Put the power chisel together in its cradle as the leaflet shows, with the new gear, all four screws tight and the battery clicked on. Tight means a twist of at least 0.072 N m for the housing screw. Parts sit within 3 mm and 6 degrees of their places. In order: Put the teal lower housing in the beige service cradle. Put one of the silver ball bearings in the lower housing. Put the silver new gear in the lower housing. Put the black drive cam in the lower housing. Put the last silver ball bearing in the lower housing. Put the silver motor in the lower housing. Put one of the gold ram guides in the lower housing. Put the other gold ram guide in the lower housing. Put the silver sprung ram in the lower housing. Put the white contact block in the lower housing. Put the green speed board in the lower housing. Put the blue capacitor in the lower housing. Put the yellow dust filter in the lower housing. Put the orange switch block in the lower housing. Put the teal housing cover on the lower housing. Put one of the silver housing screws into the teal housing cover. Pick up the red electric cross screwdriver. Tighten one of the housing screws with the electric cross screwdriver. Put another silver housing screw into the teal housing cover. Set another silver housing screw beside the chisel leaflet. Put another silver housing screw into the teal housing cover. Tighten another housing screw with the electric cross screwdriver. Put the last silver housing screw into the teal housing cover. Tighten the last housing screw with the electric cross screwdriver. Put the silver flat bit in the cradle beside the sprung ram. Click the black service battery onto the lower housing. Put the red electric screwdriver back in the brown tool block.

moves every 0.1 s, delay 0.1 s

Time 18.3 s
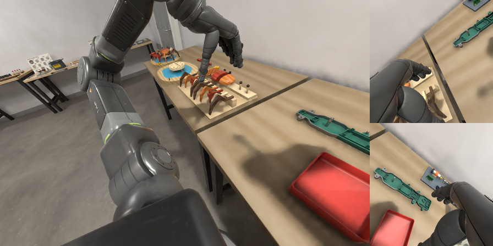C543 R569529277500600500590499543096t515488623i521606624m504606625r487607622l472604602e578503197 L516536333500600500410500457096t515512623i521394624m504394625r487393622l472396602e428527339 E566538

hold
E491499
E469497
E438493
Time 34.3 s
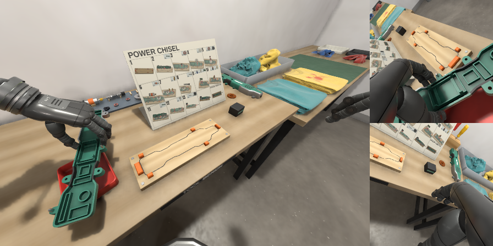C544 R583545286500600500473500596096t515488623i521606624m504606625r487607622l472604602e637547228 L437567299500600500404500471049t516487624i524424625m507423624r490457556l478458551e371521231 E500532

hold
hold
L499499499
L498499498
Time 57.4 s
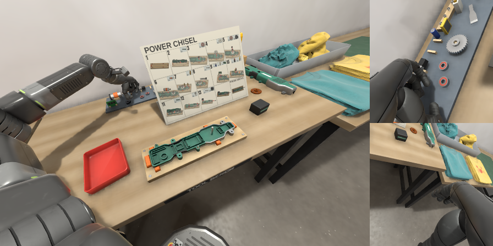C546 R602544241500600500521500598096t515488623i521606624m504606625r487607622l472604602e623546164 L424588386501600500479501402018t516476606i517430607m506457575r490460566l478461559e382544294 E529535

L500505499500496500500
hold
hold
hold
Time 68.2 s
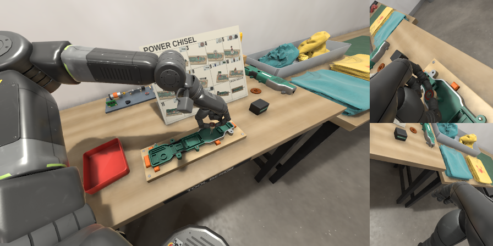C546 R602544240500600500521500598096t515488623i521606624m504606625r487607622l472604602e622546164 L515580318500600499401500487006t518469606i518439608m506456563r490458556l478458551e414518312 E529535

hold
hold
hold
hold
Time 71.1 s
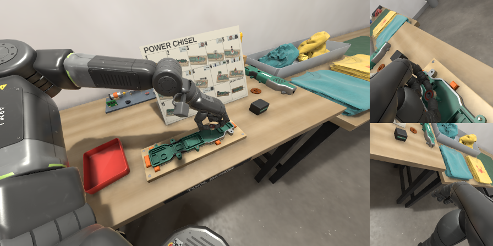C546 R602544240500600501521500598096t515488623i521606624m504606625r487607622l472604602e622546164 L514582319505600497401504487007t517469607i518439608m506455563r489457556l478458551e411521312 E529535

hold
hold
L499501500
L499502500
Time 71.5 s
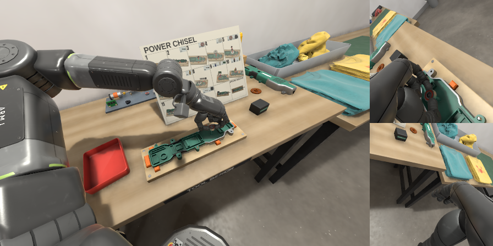C546 R602544240500600501521500598096t515488623i521606624m504606625r487607622l472604602e622546164 L514583319505600497401504487007t517469607i518439608m506455563r489457556l478458551e411521312 E529535

L499503500
L498504500
L498504499
L498504500
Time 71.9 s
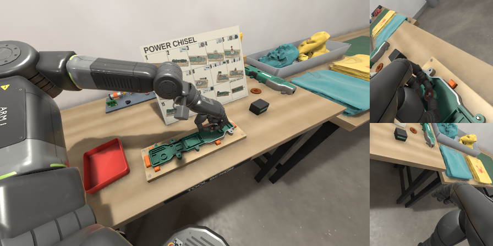C546 R602544240500600501521500598096t515488623i521606624m504606625r487607622l472604602e622546164 L514584319505600497401504487007t517469607i518439608m506455563r489457556l478458551e411522313 E529535

L498504500
L499504500
hold
hold
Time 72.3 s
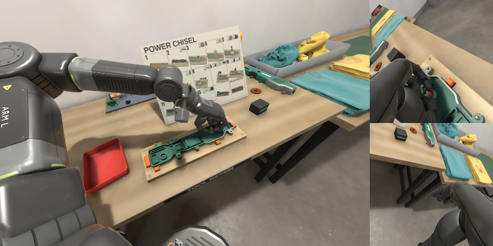C546 R602544240500600501521500598096t515488623i521606624m504606625r487607622l472604602e622546164 L514586319505600497401504487007t517469607i518439608m506455563r489457556l478458551e412522313 E529535

hold
Lt501498499i501504498
Lt500499499i500502499
Lt500501500i500499500
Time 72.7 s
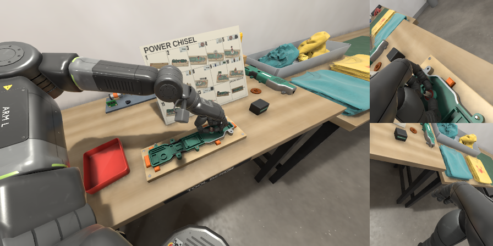C546 R602544240500600501521500598096t515488623i521606624m504606625r487607622l472604602e622546164 L514586319505600498401504487007t517469607i518439608m506455563r489457556l478458551e412522313 E529535

Li500499500
Lt500503501i500498500
Lt500503501i500498500
Lt499506500i499494500m500501502r500501501l500501501
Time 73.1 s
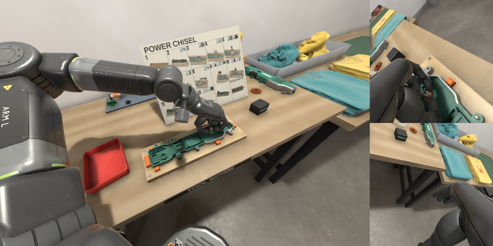C546 R602544240500600501521500598096t515488623i521606624m504606625r487607622l472604602e622546164 L514586319505600497401504487011t517471607i518436608m506455563r489457556l478458551e412522313 E529535

Lt499508500i499491500m500501505r500500503l501503503
Lm500502507r500501504l500501504
Lm500501507r501503505l501501503
Lt500501499m500500506r501503504l501500505
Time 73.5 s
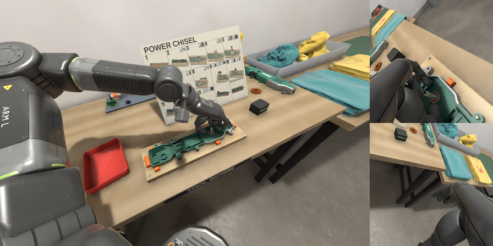C546 R602544240500600501521500598096t515488623i521606624m504606625r487607622l472604602e622546164 L514586319505600497401504487022t516479607i517428608m506457571r490460561l478461555e412522313 E529535

Lr500502504
Lr500500502l500500503
Lm500500501r500500502l500500502
hold
Lr500499502
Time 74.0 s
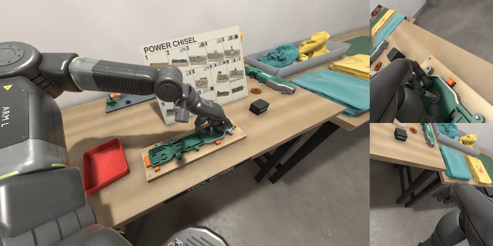C546 R602544240500600501521500598096t515488623i521606624m504606625r487607622l472604602e622546164 L514586319505600497401504487022t516479606i517427608m506457574r490460566l479461559e412522313 E529535

hold
L498499499t501501500
L498492499
L498484499
L498474500
L496469499t499500500
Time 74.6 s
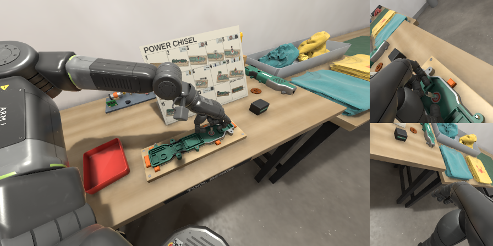C546 R602544240500600500521500598096t515488623i521606624m504606625r487607622l472604602e622546164 L513582318505600497401504487022t517479606i517427608m506457574r490460566l479461559e410521312 E529535

L490470498500499501500
L483475496501498502500
L477478495501497502500
L475481496501497502500
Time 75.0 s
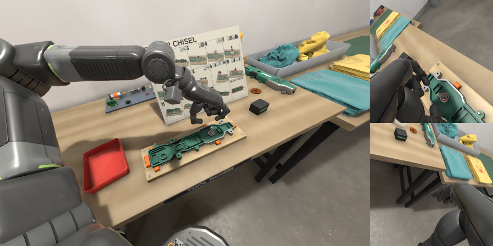C546 R602544241500600501521500598096t515488623i521606624m504606625r487607622l472604602e622546164 L509570317503600499401503486022t516479606i517427608m506457574r490460566l479461559e405519307 E529535

L478485497501498502500
L485490498501499502500
L492494499
hold
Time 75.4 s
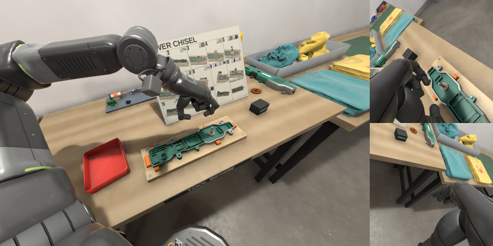C546 R602544241500600501521500598096t515488623i521606624m504606625r487607622l472604602e623546164 L501565316501600500402501483022t516479606i517427608m506457574r490460566l479461559e400520304 E529535

hold
hold
Lt500500501i500499502m500500501
Lt501504509i500492510m499499512
Lt503516516i501480516m499489532
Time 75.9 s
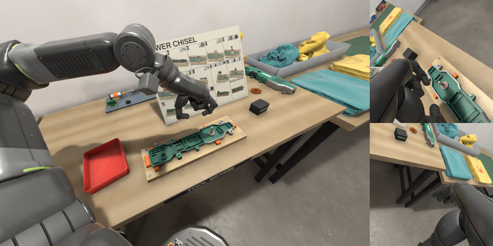C546 R602544240500600501521500598096t515488623i521606624m504606625r487607622l472604602e623546164 L501565316501600500401501483024t517480609i517425612m506457578r490460566l479461559e400520304 E529535

Lt500526515i504474513m499460546
Lt499526508i506478505m501441536
Li504491501m501457518
Lt498507499i503496499m501476501
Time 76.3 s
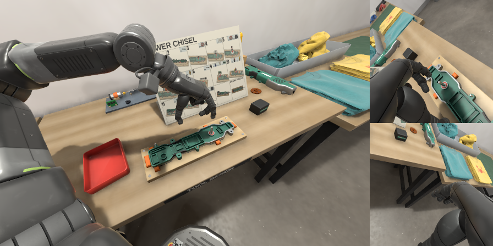C546 R602544240500600501521500598096t515488623i521606624m504606625r487607622l472604602e623546164 L501565316501600500401501483094t517509624i522396625m506404626r490460566l479461559e400520304 E529535

Lt498503499m501490499
hold
hold
L497499500t500498500i501498499m500501500
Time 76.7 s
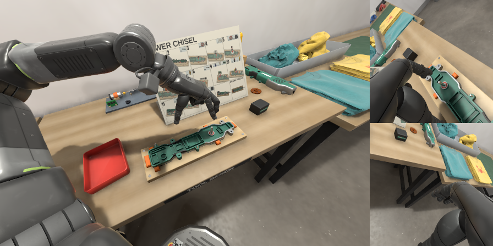C546 R602544240500600501521500598096t515488623i521606624m504606625r487607622l472604602e623546164 L501565316501600500401501483096t515512623i523399626m507395625r490460566l479461559e400520304 E529535

L486499500500499500500t500490501i501503499m500508500
L473498500500497500500t500484501i501508499m500513500
L459496499500496500500t500486500i500508499m500513500
L449495499500496500500t500494500i500509499m500506500
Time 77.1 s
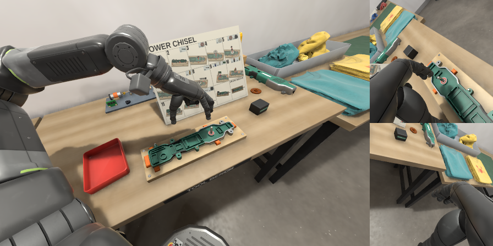C546 R602544240500600501521500598096t515488623i521606624m504606625r487607622l472604602e622546164 L493564316501600500402501480079t515499624i524406625m507405625r490460566l479461559e391526299 E529535

L445494499499496500500t500497500i500506500m500505500
L447494500499496501500t500495500i500502500m500502500
L448494501500496501500t500498500i500501500m500504500
L448494505500495501500
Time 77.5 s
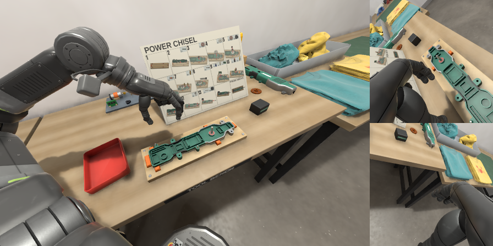C546 R602544240500600501521499598096t515488623i521606624m504606625r487607622l472604602e623546164 L469562316501600500404501473066t515492624i524412625m507411625r490460566l479461559e379546289 E529535

L450495515500494501500
L454497524500494501500e494523488
L457499530500494501500
L458501533500494502500
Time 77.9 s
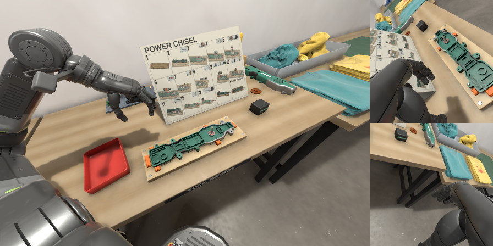C546 R602545241500600501521499598096t515488623i521606624m504606625r487607622l472604602e623547164 L452562323502600500406502466066t515493624i524412625m507413625r490460566l479461559e375560284 E529535

L459501536500494502500
L461499538500493501500
L464500540500493501500
L470501542500494501500
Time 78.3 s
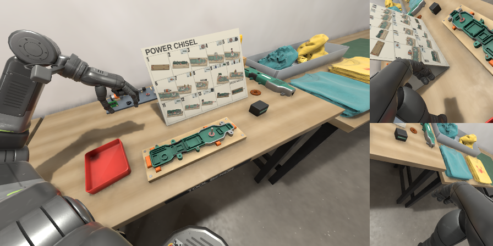C546 R602545241500600501521500598096t515488623i521606624m504606625r487607622l472604602e623547164 L435563338501600499409501458066t515493624i524412625m507413625r490460566l479461559e376562283 E529535

L483504547500494501500
L497506550501494501500
L502507553501495501500
L503507553501495500500e515467521
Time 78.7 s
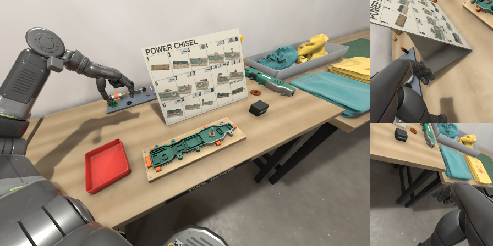C546 R602545241500600501521499598096t515488623i521606624m504606625r487607622l472604602e623547164 L429565357501600499413500451066t515493624i524412625m507413625r490460566l479461559e378550289 E529535

L503506553501495500500
L505507553501495500500e525470527
L510507551502495500500
L517513547501496500500
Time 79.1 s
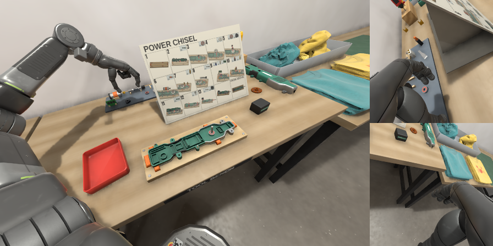C546 R602544240500600501521499598096t515488623i521606624m504606625r487607622l472604602e623546164 L430567378501600498416500445066t515493624i524412625m507413625r490460566l479461559e387536299 E529535

L529516540
L539519534
L542522529
L538523525
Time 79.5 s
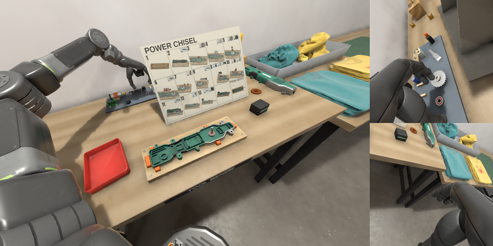C546 R602544241500600500521500598096t515488623i521606624m504606625r487607622l472604602e623546164 L441575394501600498418500443066t515493624i524412625m507413625r490460566l479461559e402532311 E529535

L527521518
L515517509
L505509503
hold
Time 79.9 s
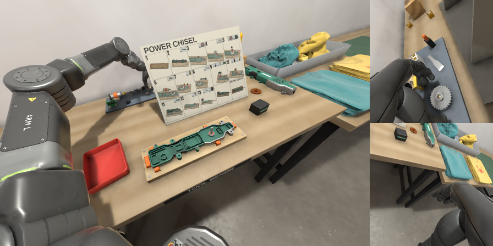C546 R602544240500600500521500598096t515488623i521606624m504606625r487607622l472604602e623546163 L450583401501600499418500443066t515493624i524412625m507413625r490460566l479461559e409534316 E529535

hold
hold
hold
hold
L500498498
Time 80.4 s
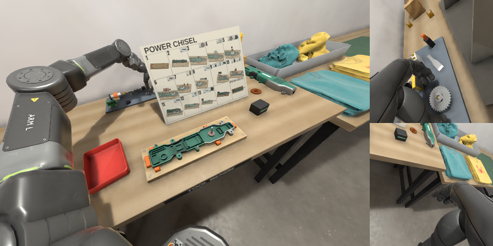C546 R602544241500600500521500598096t515488623i521606624m504606625r487607622l472604602e623546164 L451583401501600499418500443066t515493624i524412625m507413625r490460566l479461559e409534316 E529535

hold
hold
L500499499
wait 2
L500501499501500501500
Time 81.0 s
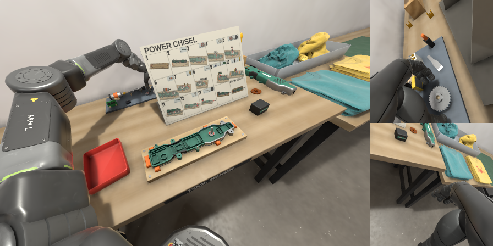C546 R602544241500600500521500598096t515488623i521606624m504606625r487607622l472604602e623546164 L451583401501600499418500443066t515493624i524412625m507413625r490460566l479461559e409534316 E529535

L501504498
L500506498
L500506499500499500500
L500506499
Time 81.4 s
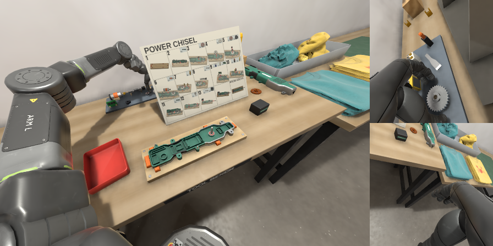C546 R602544241500600500521500598096t515488623i521606624m504606625r487607622l472604602e623546164 L451586401500600500418500442066t515493624i524412625m507413625r490460566l479461559e408535315 E529535

L500505499
L500503499
L500501499
hold
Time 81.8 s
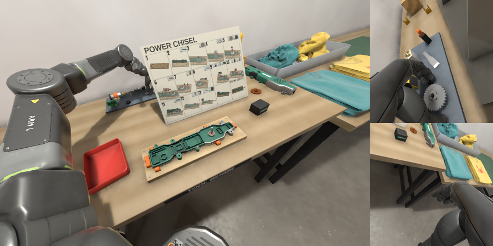C546 R602544241500600500521500598096t515488623i521606624m504606625r487607622l472604602e623546164 L451588401500600500418500442066t515493624i524412625m507413625r490460566l479461559e408535315 E529535

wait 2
Lt500494500i500506500m500505500
hold
Li500506500m500505500
Lt500496500i500506500m500505500
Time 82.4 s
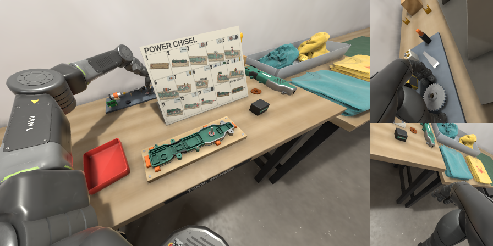C546 R602544241500600500521500598096t515488623i521606624m504606625r487607622l472604602e623546164 L451588401500600500418500442056t515488624i524418625m507417625r490460566l479461559e408535315 E529535

Lt500496500m500505500
Lt500496500i500505500m500505500
Lt500496500i500505500m500505500
Lt500496500m500505500
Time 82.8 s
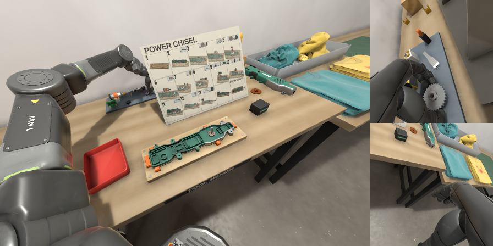C546 R602544241500600500521500598096t515488623i521606624m504606625r487607622l472604602e623546164 L451588401500600500418500442046t515484624i524423625m507423625r490460566l479461559e408535315 E529535

Lt500499500i500499500m500501500
L499499499t500493499i500501500m500502499r500500499l500500499
Lt500488499i499504500m500504499r500500497l500500497
Lt500487498i499506499m500505498l501500497
Lt501487498i499507499m500507498r500500497
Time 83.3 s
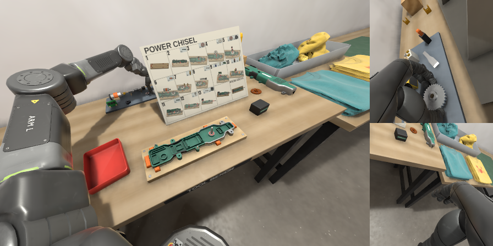C546 R602544241500600500521500598096t515488623i521606624m504606625r487607622l472604602e623546164 L451588401500600500418500442043t515482624i524425625m507424625r490460563l479461557e408535315 E529535

Li500507499m500508498r500500497l501499498
Ll500500498
Lr500500497l500500498
Lt500487498r500500497l500500498
L500498499
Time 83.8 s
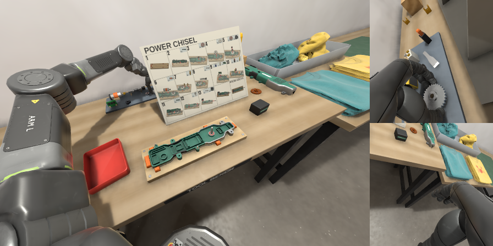C546 R602544241500600500521500598096t515488623i521606624m504606625r487607622l472604602e623546164 L451588401500600500418500442043t516482624i524425625m507424625r491460560l479460554e408535315 E529535

L500496499r500499497l500499498
L500494499
L500492499
L500490498m499507499r499499499l500499499
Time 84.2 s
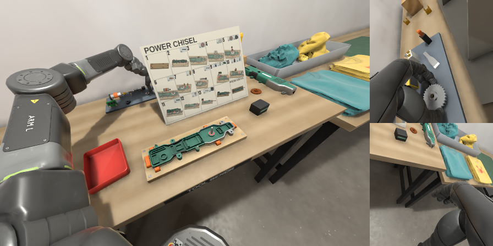C546 R602544241500600500521500598096t515488623i521606624m504606625r487607622l472604602e623546164 L451586400500600500418500442043t515483624i524425625m507424625r491459557l479460552e408535315 E529535

L500487498
L500485498
L500483499t501487498r500498499
L500482499
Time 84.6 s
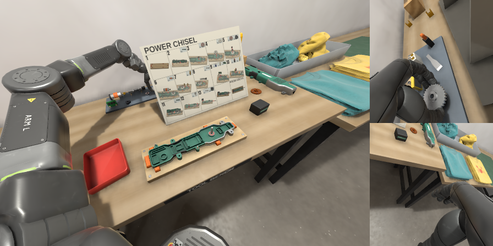C546 R602544241500600500521500598096t515488623i521606624m504606625r487607622l472604602e623546164 L451582400500600500418500442043t515482624i524425625m506424625r490458556l478459551e408533315 E529535

L500480499
L500483499
L501490499
hold
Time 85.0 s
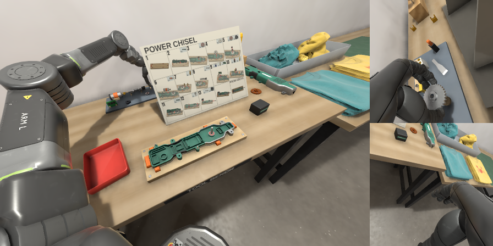C546 R602544241500600500521500598096t515488623i521606624m504606625r487607622l472604602e623547164 L451575400500600500418500442043t516483624i524425625m506424625r490457556l478459551e409531315 E529535

hold
hold
L490495493500501500500
L479490486
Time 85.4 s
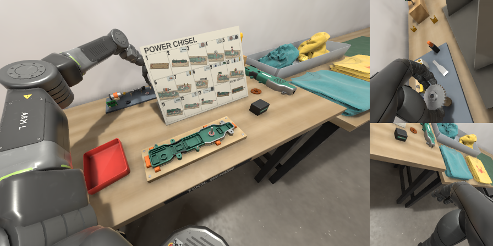C546 R602544241500600500521500598096t515488623i521606624m504606625r487607622l472604602e623546163 L451575400500600500418500442043t516482624i524425625m506424625r490457556l478459551e408531314 E529535

L468485480500501499500
L463482476500502499500
L461481472500503500500
L463481468499503500500
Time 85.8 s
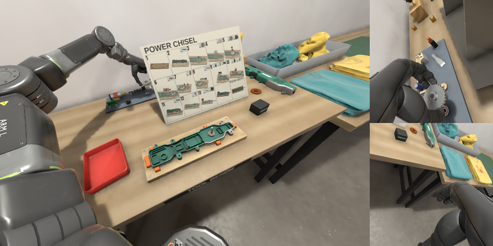C546 R602544240500600500521500598096t515488623i521606624m504606625r487607622l472604602e623546164 L438569392501600500417501444043t516483624i524425625m506424625r490457556l478459551e396532306 E529535

L474486460499504500500
L485490451499505500500
L493494447500506500500
L496495446500506500500
